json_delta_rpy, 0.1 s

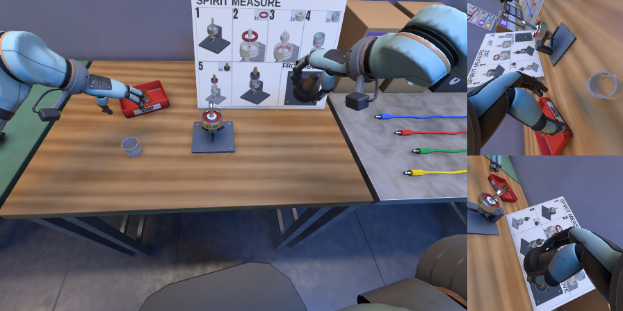R 462 -269 189, 28 -3 -96, 88 39 25, 44, tips 13 10 104, 19 66 105, 4 67 106. L 591 141 94, 33 4 -94, -10 99 0, 62, tips 13 -2 105, 18 -76 105, 3 -76 105. Base. Camera 148 -20 453, 55 -17 -82, -24 -97 4

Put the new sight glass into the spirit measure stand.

{"right": {"grip": 0.36}, "left": {"position": {"x": -17.9, "y": 2.5, "z": -4.5}, "rotation": {"roll": -0.2, "pitch": 0.2, "yaw": -4.2}, "grip": 0.77}}
